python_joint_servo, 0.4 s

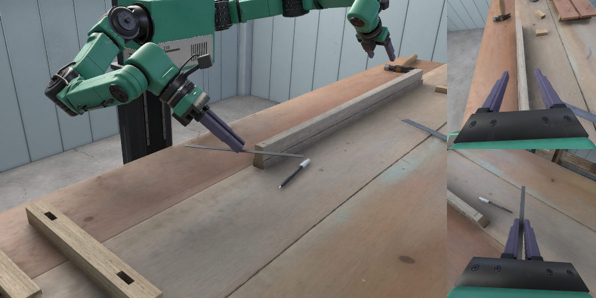R joints 27 55 -6 86 -99 66 -32, 578 -283 107, 66 39 -64, 51 -86 0, 10. L joints 104 42 -97 58 -134 107 94, 547 436 167, 0 78 -63, 100 0 0, 56. Torso joints 608. Camera 1061 -844 439, -62 67 -42, 73 68 1
right.servo_j([0.465, 0.964, -0.105, 1.504, -1.733, 1.148, -0.558])
right.gripper.move(0.010)
left.servo_j([1.811, 0.731, -1.686, 1.006, -2.344, 1.869, 1.640])
left.gripper.move(0.056)
torso.move(0.608)

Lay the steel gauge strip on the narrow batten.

right.servo_j([0.619, 0.795, -0.259, 1.501, -1.720, 1.258, -0.681])
right.gripper.move(0.000)
left.servo_j([1.812, 0.732, -1.686, 1.007, -2.344, 1.869, 1.640])
